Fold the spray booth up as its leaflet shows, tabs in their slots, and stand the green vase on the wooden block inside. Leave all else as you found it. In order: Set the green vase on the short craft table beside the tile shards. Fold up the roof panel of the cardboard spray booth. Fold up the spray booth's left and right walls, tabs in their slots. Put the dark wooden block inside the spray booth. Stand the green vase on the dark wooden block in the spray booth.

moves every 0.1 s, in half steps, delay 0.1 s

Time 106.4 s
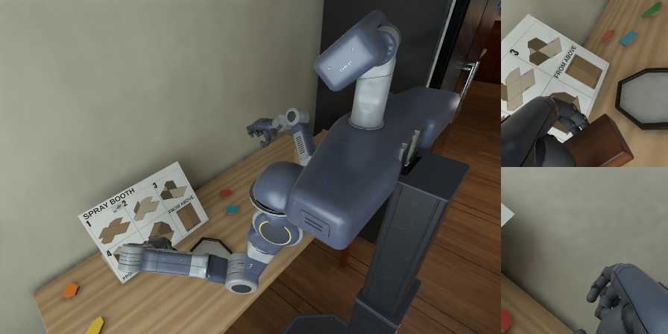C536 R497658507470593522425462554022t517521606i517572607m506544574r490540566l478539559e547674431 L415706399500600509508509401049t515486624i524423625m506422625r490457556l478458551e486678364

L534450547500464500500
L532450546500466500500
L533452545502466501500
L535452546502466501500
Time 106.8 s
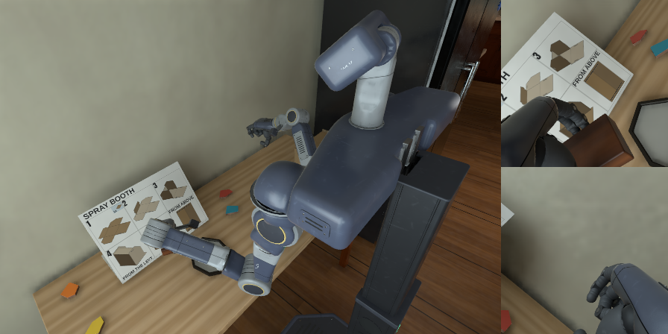C536 R497658507470593522425462554022t517521606i517572607m506544574r490540566l478539559e547674431 L422695410497600508534508406049t515486624i524423625m506422625r490457556l478458551e495681364

L537452550501466498500
L535452549501464498500
L534452547500464500500
L530456539500470500500e502494527
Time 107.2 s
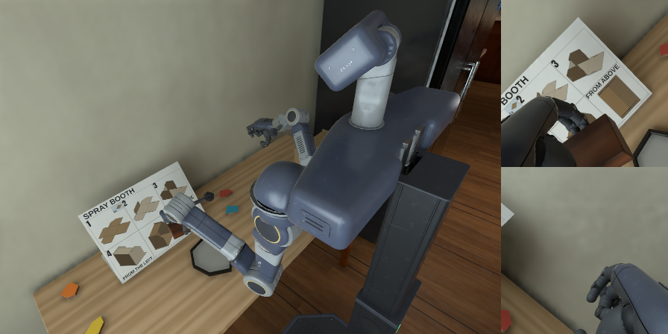C536 R497658507470593522425462554022t517521606i517572607m506544574r490540566l478539559e547674431 L429685420495600507558509419049t515486624i524423625m506422625r490457556l478458551e499681365

L525466530500476500500
L517478521500484500500
hold
L503496500
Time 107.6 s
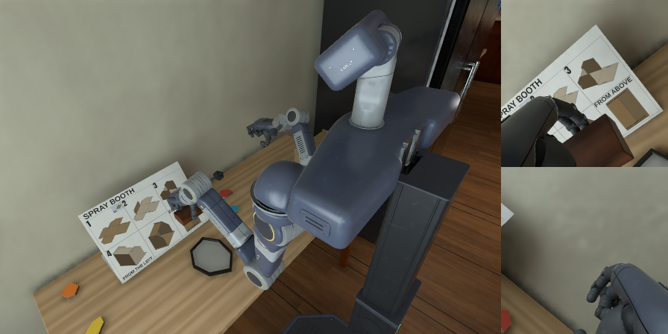C536 R497658508470593522425462554022t517521606i517572607m506544574r490540566l478539559e547674431 L434678427493600506572509431049t515486624i524423625m506422625r490457556l478458551e500680369

L501498498500500500500
L501498498
hold
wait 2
B499497500
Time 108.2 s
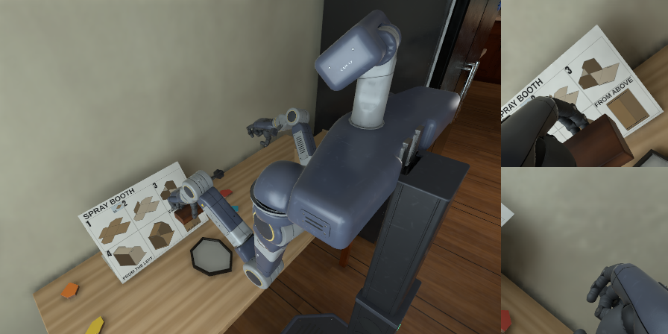C536 R497658507470593522425462554022t517521606i517572607m506544574r490540566l478539559e547674431 L434678428494600506572509431049t515486624i524423625m506422625r490457556l478458551e499680369

B497492501
B494486503
B491480504
B489474504
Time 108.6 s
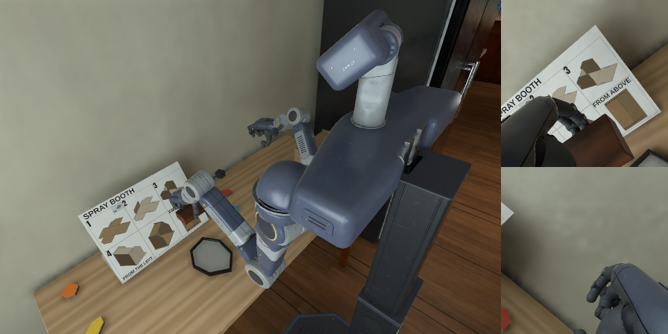C536 R499658508470593522425463554022t517521606i517572607m506544574r490540566l478539559e550674432 L436678428494600506573509432049t515486624i524423625m506422625r490457556l478458551e503680370

B487469504
B485464505
B483460507
B482455508
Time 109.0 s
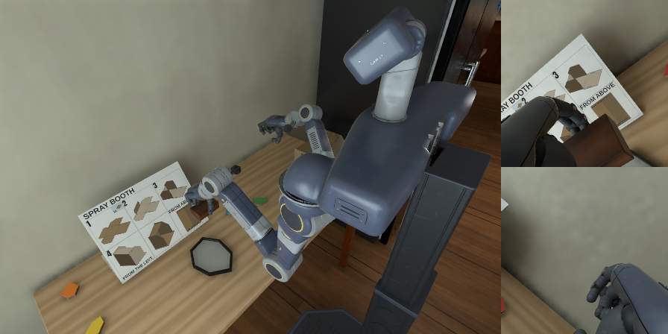C536 R511658513469593522424462553022t517521606i517572607m506544574r490540566l478539559e563674438 L450678432494600506573509433049t515486624i524423625m506422625r490457556l478458551e516680375

B480451508
B478447508
B477444509
B476441510
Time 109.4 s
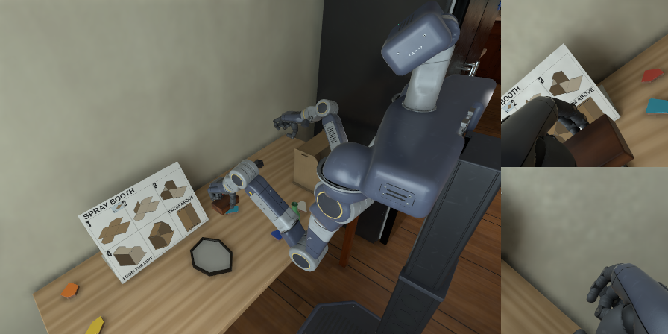C536 R528658521469593521423463551022t517521606i517572607m506544574r490540566l478539559e582674447 L469678439493600506575509435049t515486624i524423625m506422625r490457556l478458551e537680383

B474438510
B473436510
B473435510
B473434511
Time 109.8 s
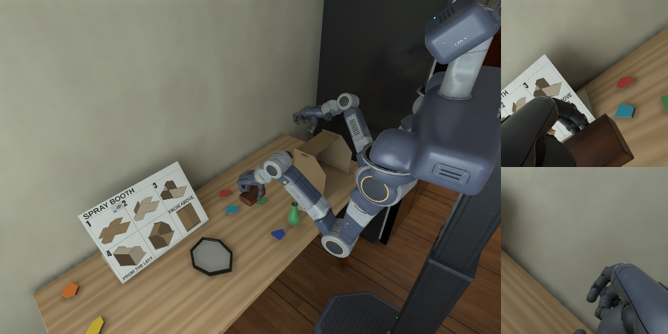C536 R551658532468593520421462549022t517521606i517572607m506544574r490540566l478539559e607674459 L494678448493600505577509437049t515486624i524423625m506422625r490457556l478458551e564680395

B473433511
B473433511
B473433511
B473434510
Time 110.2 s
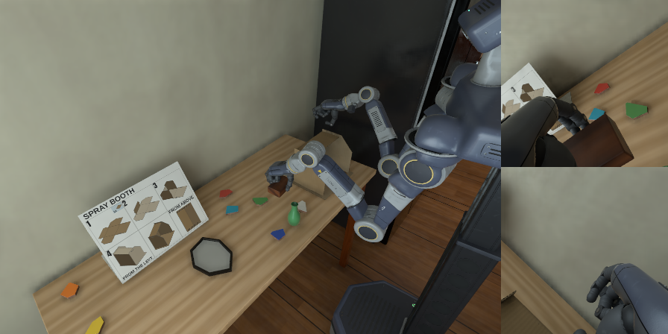C536 R575658545467593519420462546022t517521606i517572607m506544574r490540566l478539559e633674474 L521678459493600505579509439049t515486624i524423625m506422625r490457556l478458551e592680408

B473436510
B474439510
B476441510
B477444509
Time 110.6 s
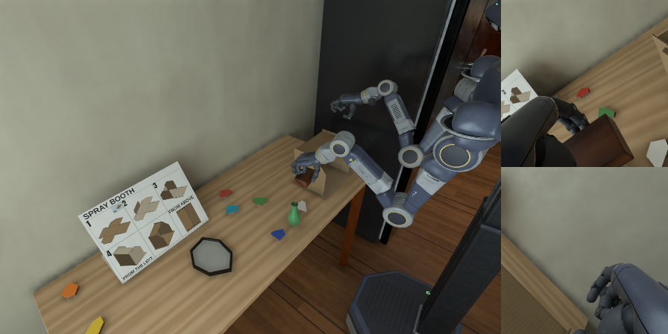C536 R598658558467593518418462544022t517521606i517572607m506544574r490540566l478539559e658674488 L547678470493600505581509442049t515486624i524423625m506422625r490457556l478458551e619680421

B478447508
B480451508
B482455508
B483460507
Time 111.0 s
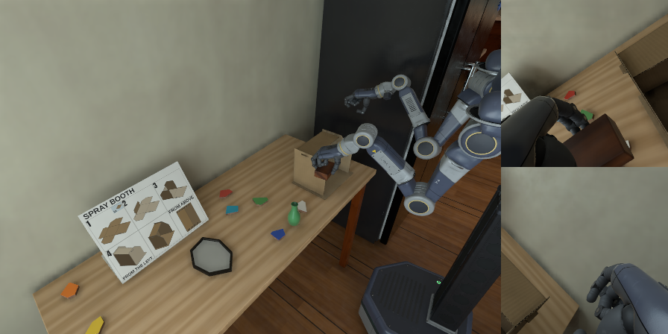C536 R616658569466593517417462541022t517521606i517572607m506544574r490540566l478539559e678674501 L567678480493600505582509444049t515486624i524423625m506422625r490457556l478458551e641680433

B485465505
B487470505
B490475504
B492480503
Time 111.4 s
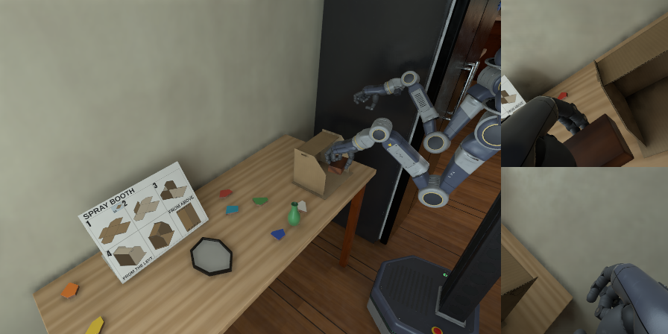C536 R629658577466593516416462540022t517521606i517572607m506544574r490540566l478539559e692674510 L582678487492600504583509446049t515486624i524423625m506422625r490457556l478458551e656680441

B494486502
B496492502
hold
hold
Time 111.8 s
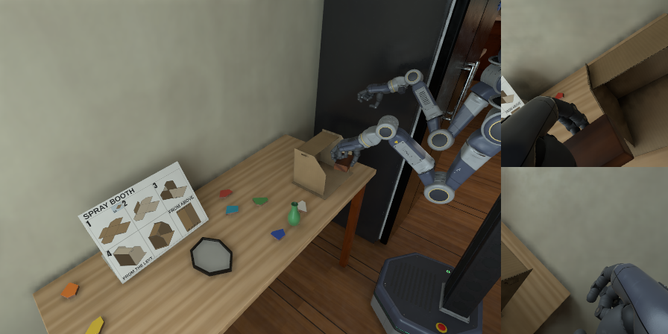C536 R634658580466593516416462539022t517521606i517572607m506544574r490540566l478539559e697674514 L587678490492600504584509446049t515486624i524423625m506422625r490457556l478458551e662680445

hold
hold
hold
hold
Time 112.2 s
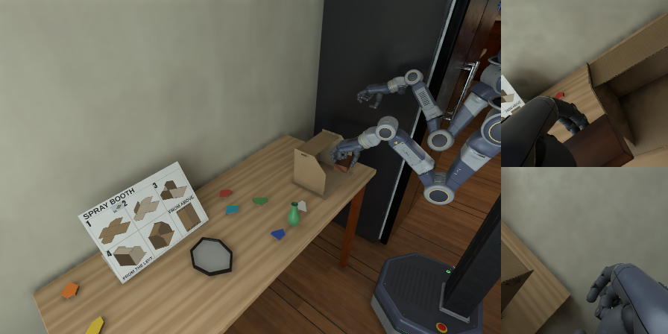C536 R633658579466593516416462539022t517521606i517572607m506544574r490540566l478539559e697674514 L587678489493600505584509446049t515486624i524423625m506422625r490457556l478458551e662680445

hold
hold
hold
L512506517500504500500
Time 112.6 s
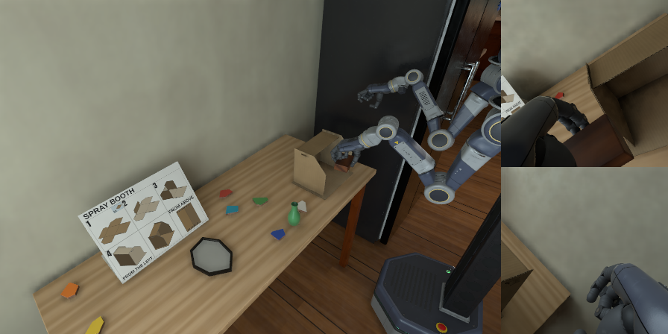C536 R633658580466593516416462539022t517521606i517572607m506544574r490540566l478539559e698674514 L587678489493600505584509446049t515486624i524423625m506422625r490457556l478458551e662680445

L526514538500508500500
L537526556500512500500
L543534568500514500500
L545536572500516500500
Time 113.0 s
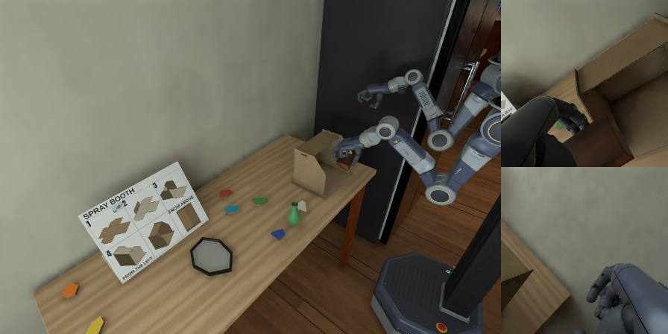C536 R633658580466593516416462539022t517521606i517572607m506544574r490540566l478539559e698674514 L591681497493600505581509442049t515486624i524423625m506422625r490457556l478458551e664681444

L543538571500516500500
L534546563500512500500
L520554555502510501500
L502564542
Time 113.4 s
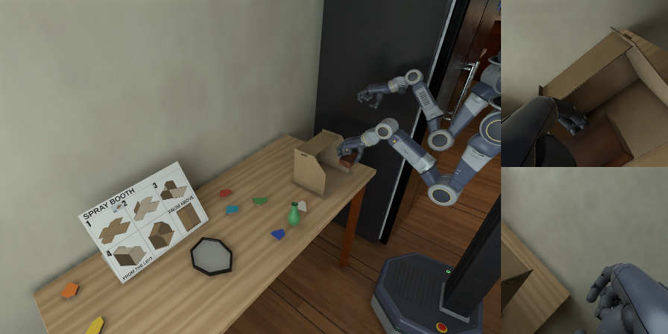C536 R633658580466593516416462539022t517521606i517572607m506544574r490540566l478539559e698674514 L600690512494600505574508433049t515486624i524423625m506422625r490457556l478458551e667682443

L488574534
L477580532
L469582532
L463574534
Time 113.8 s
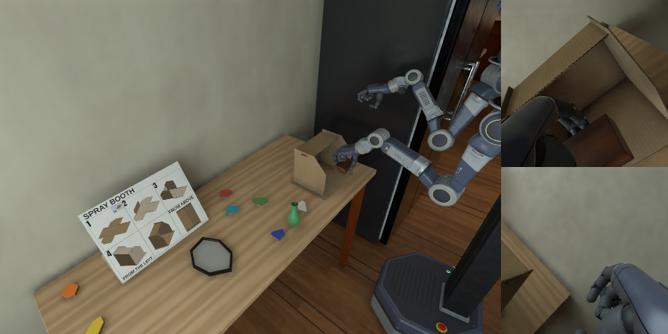C536 R633658580466593516416462539022t517521606i517572607m506544574r490540566l478539559e698674514 L598707521494600505572508431049t515486624i524423625m506422625r490457556l478458551e667682443

L456566539
L452556541
L455546541
L458534536
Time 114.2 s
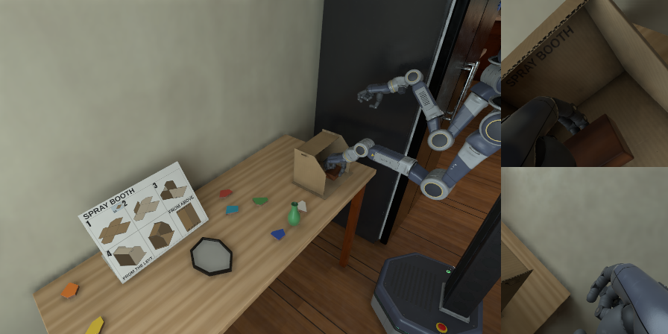C536 R633658580466593516416462539022t517521606i517572607m506544574r490540566l478539559e698674514 L589722530494600505572508431049t515486624i524423625m506422625r490457556l478458551e661679450

L465524528
L478520518
L489520507
L497516500
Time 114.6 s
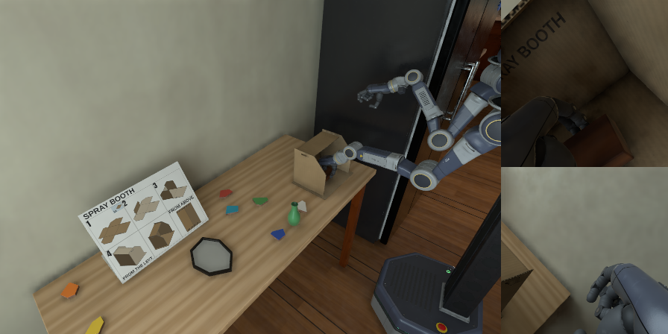C536 R633658580466593516416462539022t517521606i517572607m506544574r490540566l478539559e698674514 L582730537494600506572508431049t515486624i524423625m506422625r490457556l478458551e655674457

L498512499
L500504500
L501502498
hold
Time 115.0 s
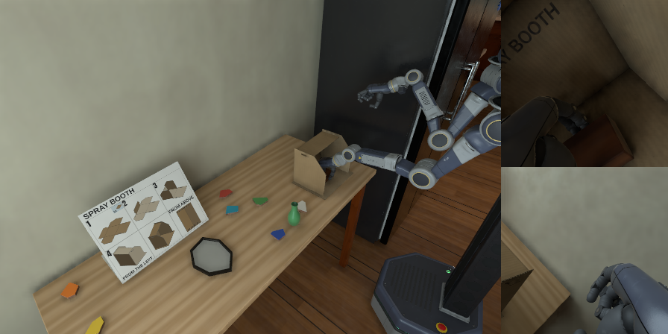C536 R633658580466593516416462539022t517521606i517572607m506544574r490540566l478539559e698674514 L581732538493600506572509431049t515487624i524423625m506423625r490457556l478458551e654674458

hold
L501498498
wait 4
L501498498
hold
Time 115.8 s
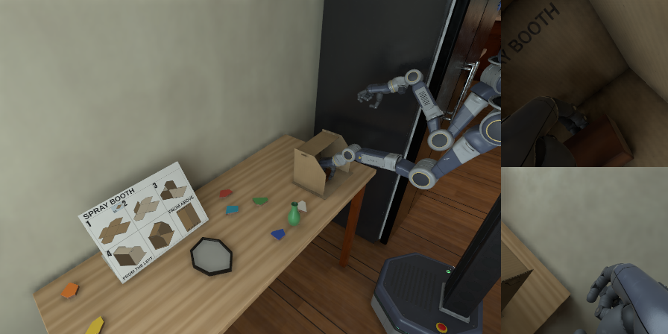C536 R633658580466593516416462539022t517521606i517572607m506544574r490540566l478539559e698674514 L581732538493600506572509431050t515487624i524422625m507422625r490457556l478458551e654674458

hold
Lt502466492i499515498
Lt501483498i499507499m500509498
Lt500501500i499500500m500500501
Lt500502500i500498500m500498500
Lt500502500i500497500m500497500
Lt500503500i500496500m500496500
Lt500507500i500492500m500492500r500502502l500501502
Lt500510500i500489500m500489500r500503504l501503503
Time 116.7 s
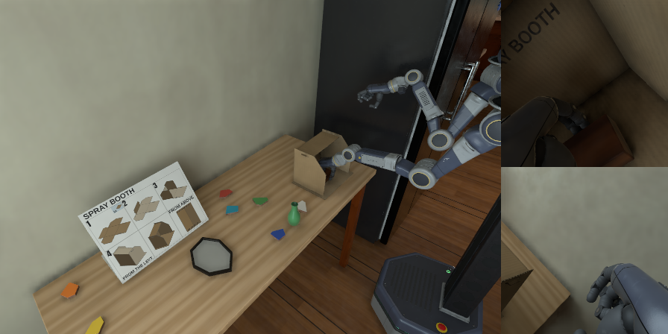C536 R633658580466593516416462539022t517521606i517572607m506544574r490540566l478539559e698674514 L581732538493600506572509431056t515490625i524419625m507419626r490457556l478458551e654674458

Lt500507500i500492500r500502507l501502505
Lt500503500l500500504
Lr500501503l500500503
L501490498t500499500r500500502
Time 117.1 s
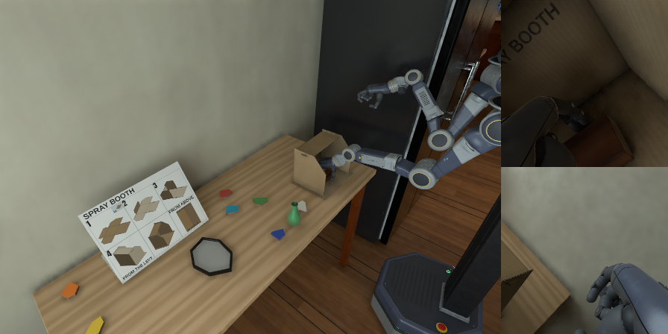C536 R633658580466593516416462539022t517521606i517572607m506544574r490540566l478539559e698674514 L581732538493600506572509431075t515499625i524409626m507409626r490459562l479461556e654674458

L503478500r500500502l501501502
L508460493r500500502
L517444485r500500502l500500502
L531436471
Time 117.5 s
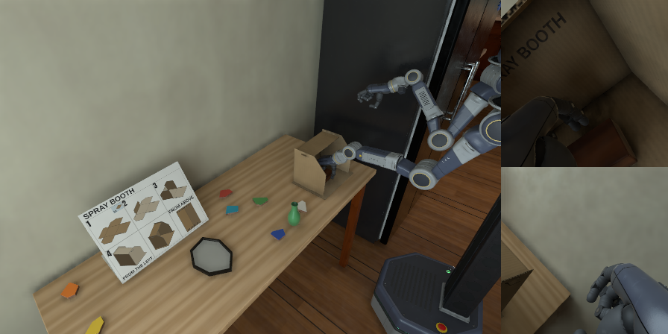C536 R633658580466593516416462539022t517521606i517572607m506544574r490540566l478539559e698674514 L581728537493600506572509432074t515498625i524409626m507408626r490460565l479461559e655675457

L549434455
L558434447
L558432444
L552428447
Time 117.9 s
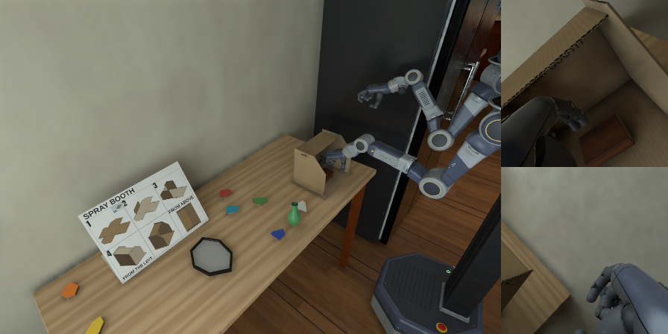C536 R633658580466593516416462539022t517521606i517572607m506544574r490540566l478539559e698674514 L591713529493600506572510432074t515498625i524409626m507408626r490460566l478461560e663680449

L547424453
L534428458500500497500
L518438458501496498500
L499454456506488499500t500497500i500501500m500501499
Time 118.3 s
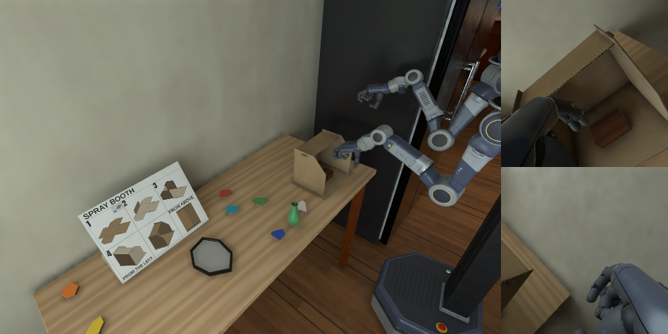C536 R633658580466593516416462539022t517521606i517572607m506544574r490540566l478539559e698674514 L600697518493600507572510432074t515498625i524409626m507408626r490460566l478461560e668682442

L487474456511476499500t501493500i500503500m500504499r500500498l501500498
L477488456517470498500t500498500i500501500m500501500r499500500l501500500
L472494455518468499500t500501500r500500501
L469496452517468501500i500499500r500500501l500500501
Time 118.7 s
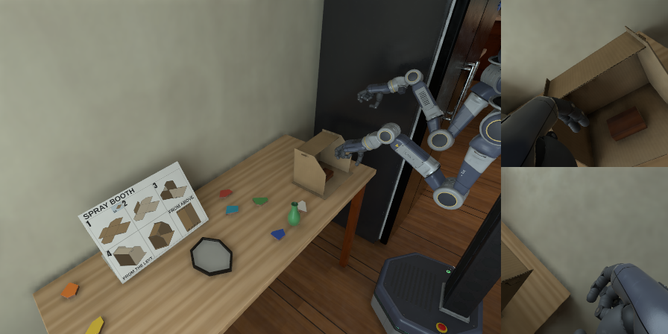C536 R633658580466593516416462539022t517521606i517572607m506544574r490540566l478539559e697674514 L598691509492599514582514445068t515493625i524411626m507411625r490460565l479461559e670683439

L466498453516470500500
L466500453516470500500
L469498455517468501500m500501500
L468498454517468501500t500498500i500501500m500502500
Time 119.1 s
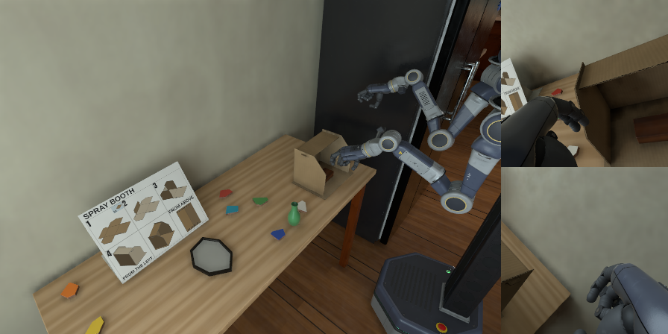C536 R633658580466593516416462539022t517521606i517572607m506544574r490540566l478539559e697674514 L590690499488596524593520468071t515496625i524410626m507410626r490460566l479461560e674683434

L466500453517468501500t500493500i500503500m500504499r500500498l500499498
L466500453517468501500t500498500i500501500m500501500r500500499l500499500
L468500454517468501500t500501500r500500501
L469500452517468501500l500500501
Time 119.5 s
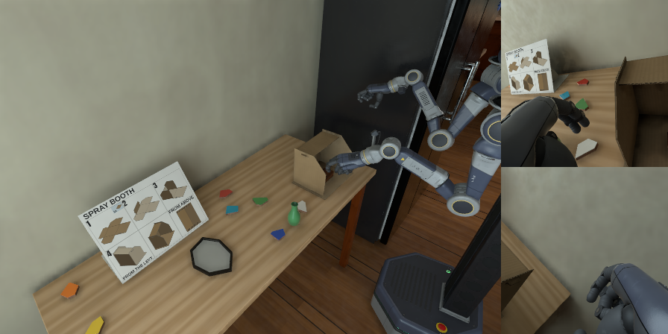C536 R633658580466593516416462539022t517521606i517572607m506544574r490540566l478539559e698674514 L582690490480592533597523494065t515492625i524412626m507413625r490460565l478460559e677684432

L468498454517470501500r500500501
L466498453517470501500
L466498453517468501500
L467498455516468500500
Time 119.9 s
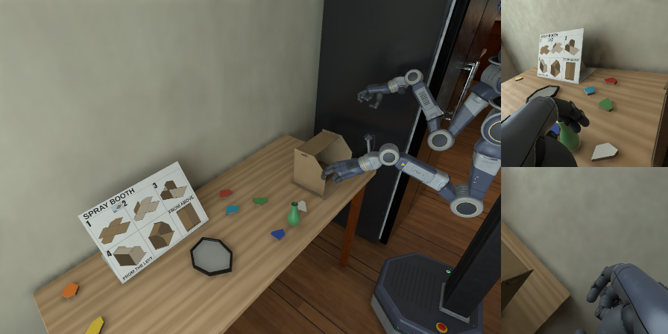C536 R633658580466593516416462539022t517521606i517572607m506544574r490540566l478539559e697674514 L574690480472587539595522520068t515494625i524411626m507411626r490460566l478460560e678684431

L467498455517468501500m500501500
L469498455517468501500t500498500i500501500m500502500
L469500455517468501500t500493500i500503500m500504499r500500498l501500498
L468500454517470501500t500498500i500501500m500501500r500500499l501500500
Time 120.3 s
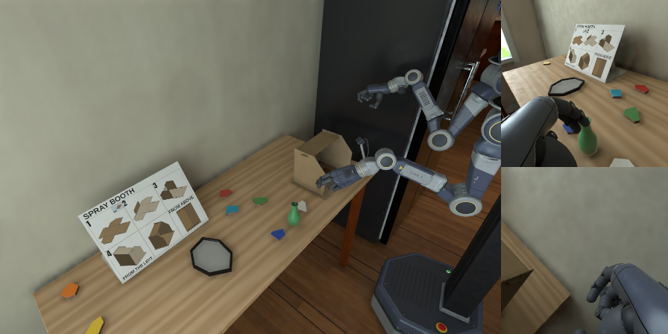C536 R633658580466593516416462539022t517521606i517572607m506544574r490540566l478539559e697674514 L566690470461582543587517546068t515494625i524412626m507412626r490460566l478460560e677684432

L468496454517470501500t500501500m500499500r500500501
L469496455517468498500r500500501
L471496456517468498500
L470500461517468501500
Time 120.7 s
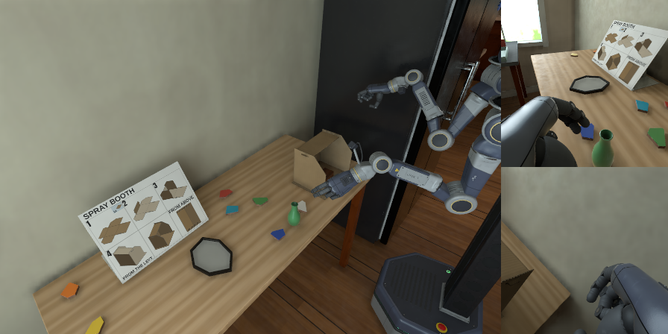C536 R633658580466593516416462539022t517521606i517572607m506544574r490540566l478539559e698674514 L558689460452576543574509567065t515493625i524413626m507413625r490460566l479460559e673683435

L471506469517468501500
L468524482513476500500
L461546497506488502500
L463554508502496501500
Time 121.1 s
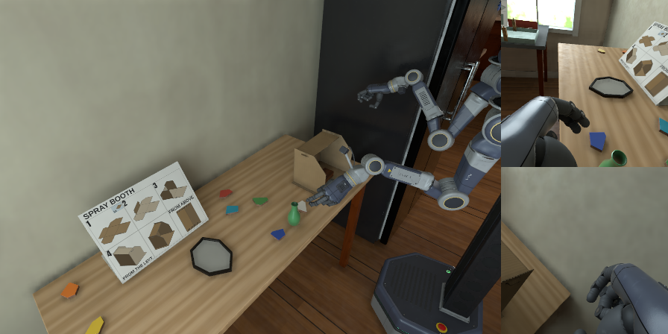C536 R633658580466593516416462539022t517521606i517572607m506544574r490540566l478539559e698674514 L550692453443571540558500582066t515493625i524413626m507413625r490460566l479460559e668682439

L470552515
L483534512
L496514505
hold
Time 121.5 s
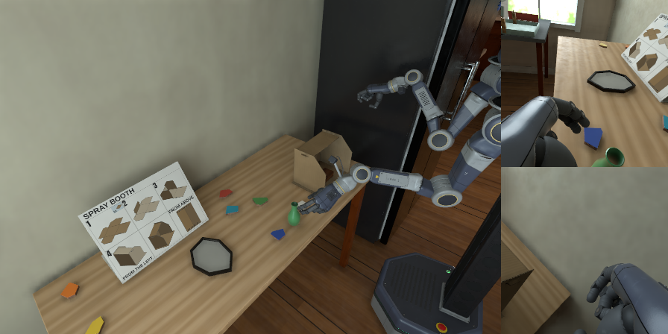C536 R633658580466593516416462539022t517521606i517572607m506544574r490540566l478539559e698674514 L543703456442571540556500583066t515493625i524413626m507413625r490460566l479460559e665681442

hold
L502500501
L493510505
L486522512
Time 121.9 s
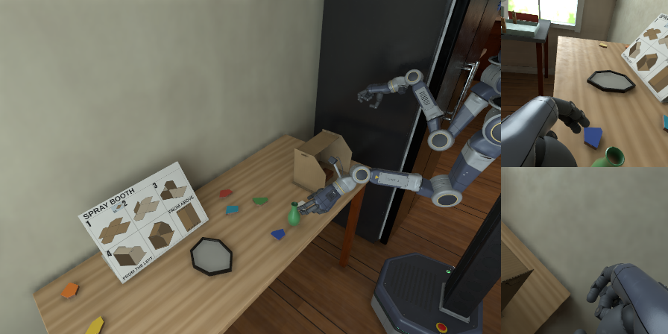C536 R633658580466593516416462539022t517521606i517572607m506544574r490540566l478539559e698674514 L543703456441571540556500583066t515493625i524413626m507413625r490460566l479460559e665681442

L481530518
L478534518
L478532518
L480528515
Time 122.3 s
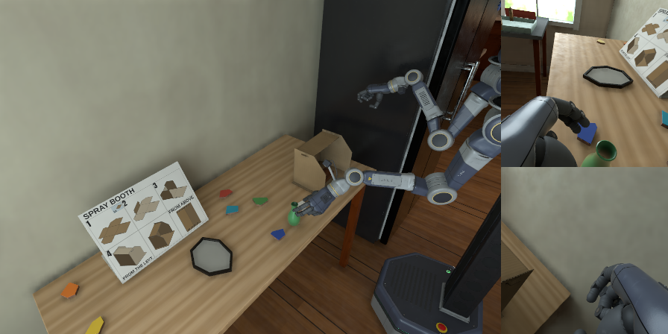C536 R633658580466593516416462539022t517521606i517572607m506544574r490540566l478539559e698674514 L539709459442571540556500583066t515493625i524413626m507413625r490460566l479460559e661680444

L486522512
L488514508
L495506503
hold
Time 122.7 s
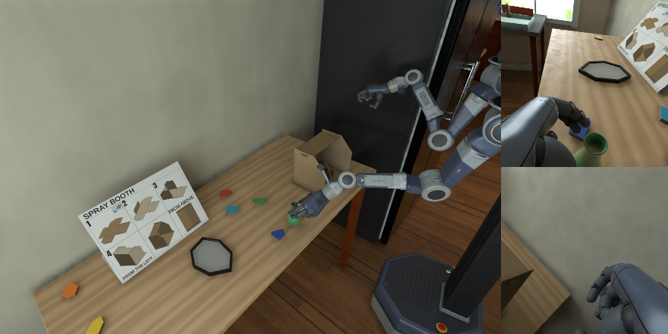C536 R633658580466593516416462539022t517521606i517572607m506544574r490540566l478539559e698674514 L535715462442571540556500583066t515493625i524413626m507413625r490460566l479460559e657679447

L503498500
hold
Lt500497500i500504500m500504500
Lt500489500i500511500m500512500
Li500511500m500512500
Lt500490500i500512500m500512500
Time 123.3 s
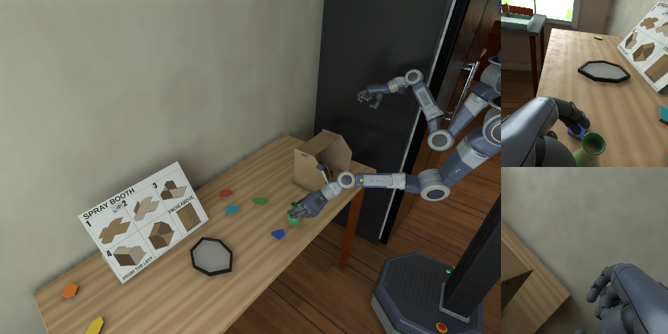C536 R633658580466593516416462539022t517521606i517572607m506544574r490540566l478539559e698674514 L534715462442571540556500583058t515490625i524417626m507417625r490460566l479460559e657678447

Lt500490500i500513500m500512500
Lt500490500i500513500m500512500
Lt500489500m500511500
Lt500490500i500506500m500506500
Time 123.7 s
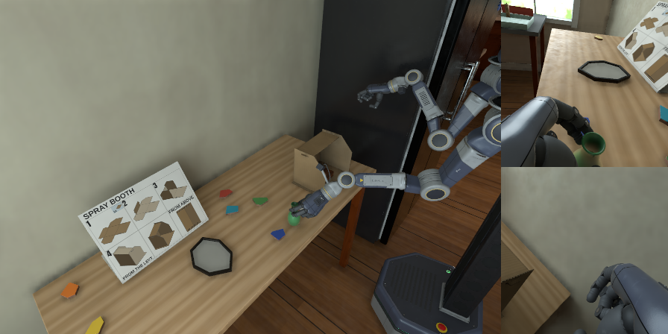C536 R633658580466593516416462539022t517521606i517572607m506544574r490540566l478539559e698674514 L534715462442571540556500583029t515477625i524433626m507433626r490460566l479460559e657678447

Lt500499499i500502499m500501499
Lt501488496i499507498m499506497r500500499l500500499
Lt502477491i498512495m499512494r500500497l500500497
Lt503469488i497515495m499515493
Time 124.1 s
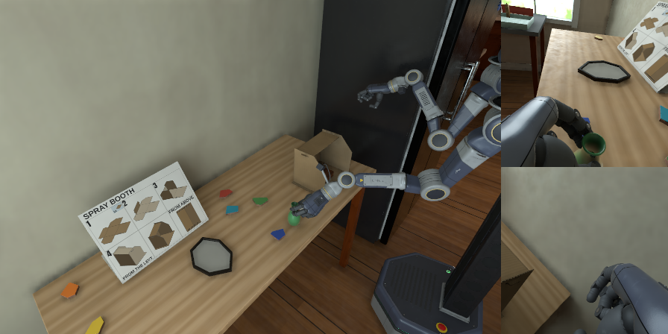C536 R633658580466593516416462539022t517521606i517572607m506544574r490540566l478539559e698674514 L534715462442571540556500583021t515473625i524437625m507437625r490460566l479460559e657678447

Lt503469487i497516494m499516493r500500497
Lt504468487i497517494r500500497l501500498
Lm499517493l501499498
Lt504469488r500500497l501499498
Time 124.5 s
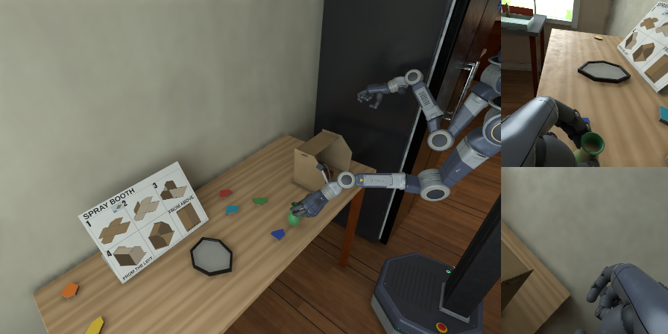C536 R633658580466593516416462539022t517521606i517572607m506544574r490540566l478539559e698674514 L534715462441571540556500583018t515471624i523438625m506437625r490460562l479460556e657678447

Lt503471488i498516494m500516493r500500497l500500498
L501500498t503472490i498515495m500514494l500500498
Lt503474490i498513495m500513494r500499497l500500498
L501500498t502476492m499512495l500499498
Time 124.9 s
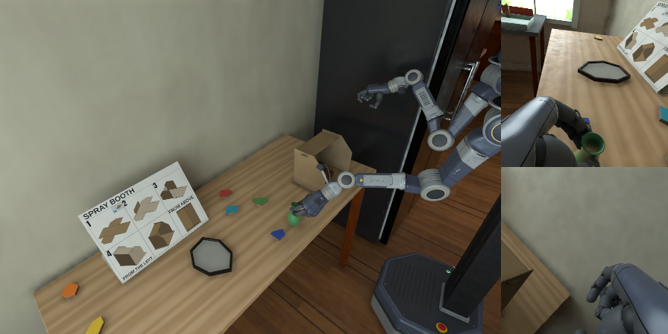C536 R633658580466593516416462539022t517521606i517572607m506544574r490540566l478539559e698674514 L534715462442571540556500583018t515471624i524438625m506438625r490460559l479460553e656678447

Lt502478492i498512496m500511495
Lt502478493r499499499l500499499
Li498511496
L501492498i498512496r500498499
L501480498
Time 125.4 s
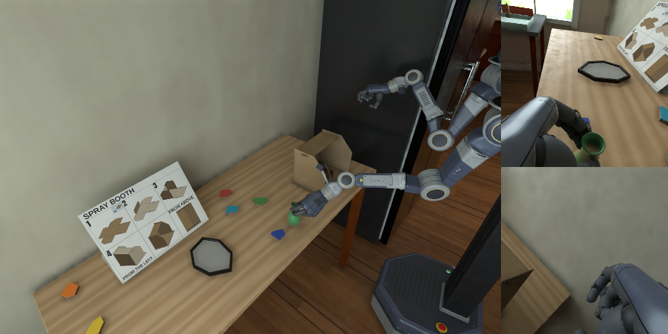C536 R633658580466593516416462539022t517521606i517572607m506544574r490540566l478539559e698674514 L534715462442571540556500583019t515472624i524438625m507438625r490459557l478458551e656678447

L502456501t502476492
L502428501
L512414504500502500500
L527418511498504499500t503475491i498512496m499512495
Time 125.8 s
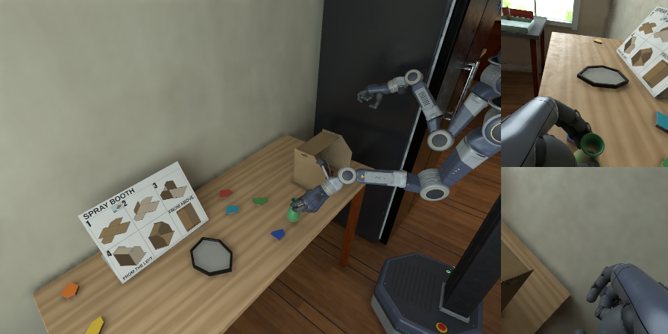C536 R633658580466593516416462539022t517521606i517572607m506544574r490540566l478539559e698674514 L534706462441571540556500583018t514472624i524439625m507438625r490457556l478458551e656678447

L548434520497508498500
L570454531495514496500
L585470535494518495500
L589474533495518493500
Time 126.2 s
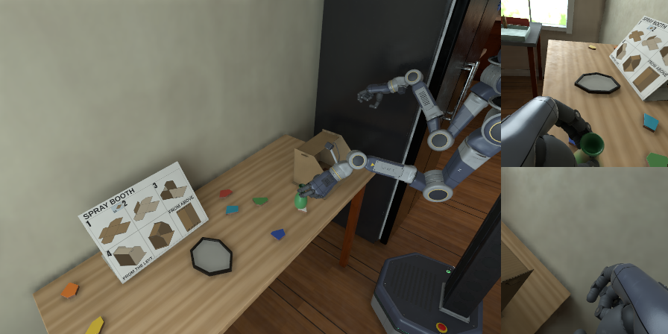C536 R633658580466593516416462539022t517521606i517572607m506544574r490540566l478539559e698674514 L544692466445573541561501579018t514471624i524439625m507438625r490457556l478458551e661680446

L589474533497518495500
L589476536497518495500
L587478544494516495500
L584482555495512496500
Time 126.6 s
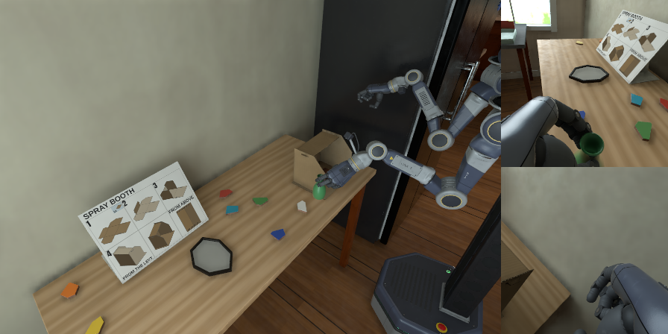C536 R633658580466593516416462539022t517521606i517572607m506544574r490540566l478539559e698674514 L564687474454576546571501570018t514471624i524439625m507438625r490457556l478458551e671683439

L580488564498508496500
L577490567498508496500
L576488568497508498500
L575488570498508499500t504476492
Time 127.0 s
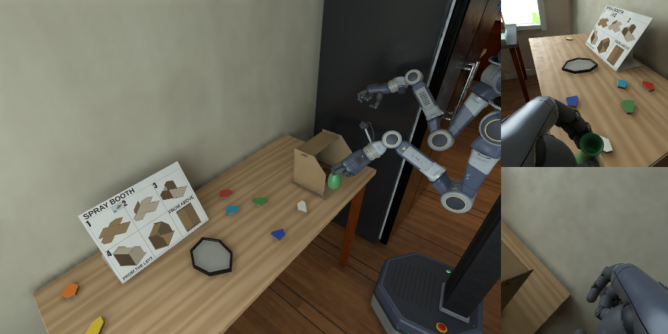C536 R633658580466593516416462539022t517521606i517572607m506544574r490540566l478539559e697674514 L581684487460579547576500565018t515471624i524439625m507438625r490457556l478458551e675683436

L572486570498508499500
L570484569498506496500
L562492567498506496500
L544506566498506499500
